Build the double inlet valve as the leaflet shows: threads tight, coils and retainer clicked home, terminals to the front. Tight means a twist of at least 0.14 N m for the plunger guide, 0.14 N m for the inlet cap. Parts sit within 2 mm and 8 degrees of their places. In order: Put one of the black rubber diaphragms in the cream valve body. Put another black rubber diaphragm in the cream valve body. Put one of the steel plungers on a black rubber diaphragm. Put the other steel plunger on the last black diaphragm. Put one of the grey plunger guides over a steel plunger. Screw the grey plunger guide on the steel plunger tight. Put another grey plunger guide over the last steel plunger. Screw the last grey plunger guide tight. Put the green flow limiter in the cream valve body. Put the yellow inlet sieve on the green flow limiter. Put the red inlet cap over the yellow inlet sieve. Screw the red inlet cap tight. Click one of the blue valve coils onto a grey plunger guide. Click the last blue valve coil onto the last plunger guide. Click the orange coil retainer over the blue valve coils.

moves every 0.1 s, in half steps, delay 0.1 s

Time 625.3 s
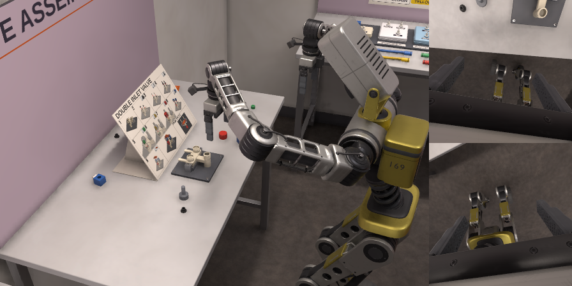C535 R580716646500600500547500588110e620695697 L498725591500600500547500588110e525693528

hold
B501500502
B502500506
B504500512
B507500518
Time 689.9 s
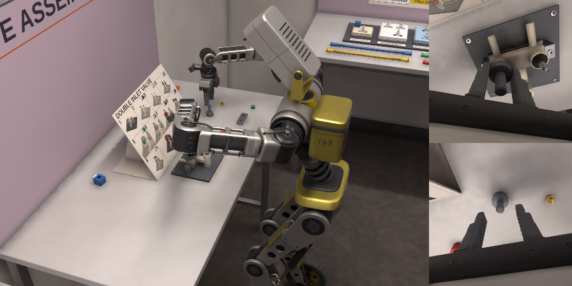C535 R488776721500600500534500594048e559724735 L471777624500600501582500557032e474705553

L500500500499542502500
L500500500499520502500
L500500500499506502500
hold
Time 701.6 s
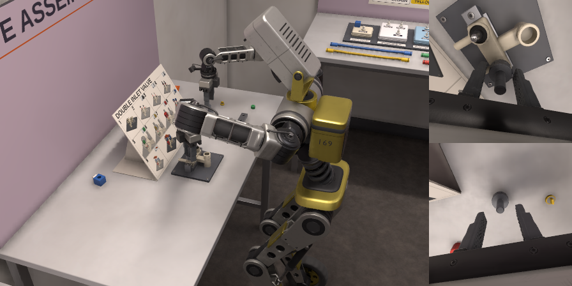C535 R488776721500600500534500594048e559724735 L471777624500600500557501418043e478692559

L500500500500442500500
L500500500500466500500
hold
L500500500
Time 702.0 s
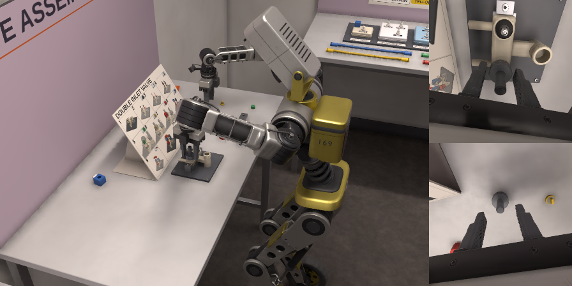C535 R488776721500600500534500594048e559724735 L471777624499600500589501454043e479689560

hold
hold
R500510500 L500500500500500500460
R500520500 L500500500500500500460
R500538500 L500500500500500500466
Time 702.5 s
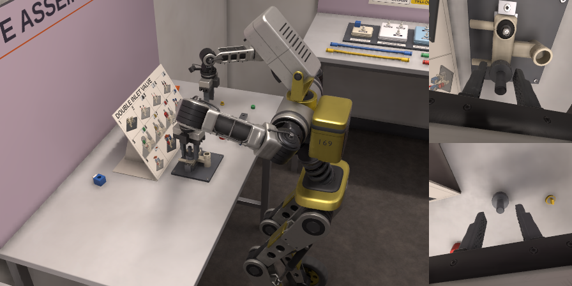C535 R488776721500600500534500594048e559724735 L471777624499600500589501454034e479689560

R500550500500498500500 L500500500500502500500
R501552498 L500500500500516500500
R500546500 L500500500500534500500
R500532500 L500500500500564500500
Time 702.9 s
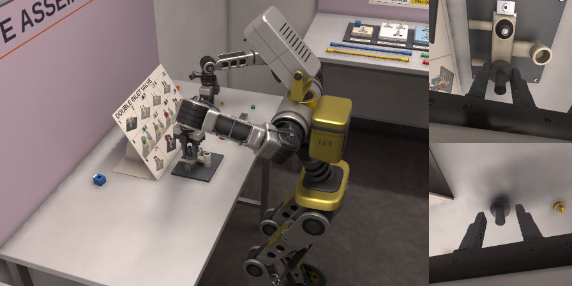C535 R488786721500600500534500594048e559728735 L471777624499600500586501450032e479690560

R500520500 L500500500500590500500
L500500500500602500500e494516494
R500502500 L500500500500608500500e494514494
L500500500500610500500
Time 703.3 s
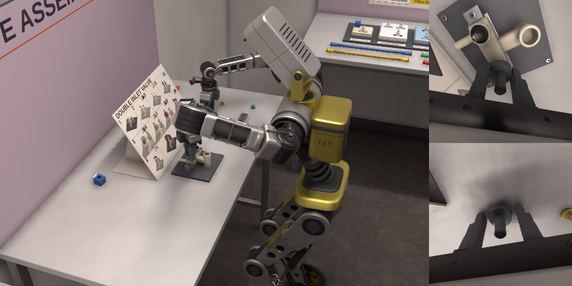C535 R488791721500600500534500594048e559730735 L471777624500600500542501409032e478693558

L500500500500610500500
L500500500500610500500
L500500500500610500500
L500500500500610500500
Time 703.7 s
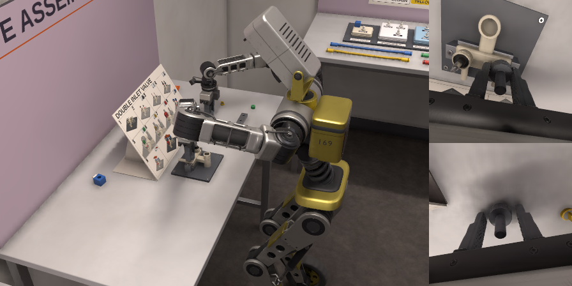C535 R488791721500600500534500594048e559730735 L471777624500600501451501413032e476698556

L500500500499610502500e498510499
L500500500499610502500e497506501
L501500498500610500500e497510498
L501500498500610500500e497512498
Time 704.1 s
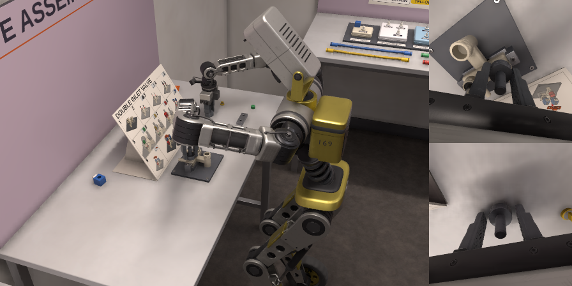C535 R488791721500600500534500594048e559729735 L471777624500600500403500477032e475701555

L501500498497610501500e498512499
L500500500499610502500e498512499
L500500500500610500500e497512498
L500500500500610500500e497510498
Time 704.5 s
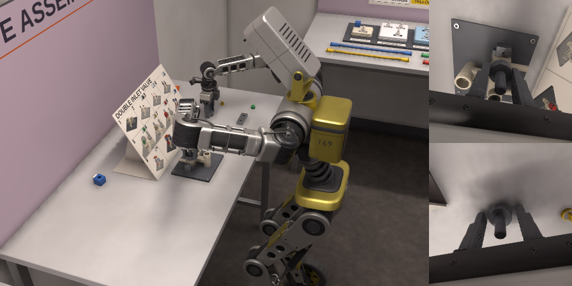C535 R488791721500600500533500594048e559730735 L471777624500600500412500548032e475703555

L500500500500610500500e498510496
L500500500500610500500e499510497
L500500500500610500500e499510497
L500500500500610500500e498510496
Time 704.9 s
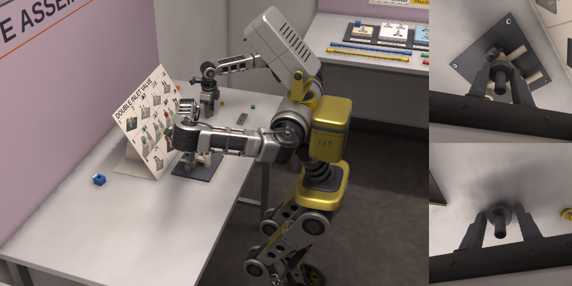C535 R488791721500600500533500594048e559730735 L471777624500600500476500597032e474705554

L500500500500610500500e498508496
L500500500500608500500e499506497
L500500500500600500500
L501500498500578500500
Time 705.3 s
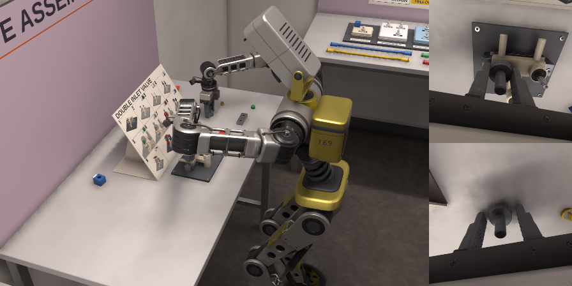C535 R488791721500600500534500594048e559730735 L471777624500600500554500584032e474707553

L500500500500552500500
L500500500499528502500
hold
hold
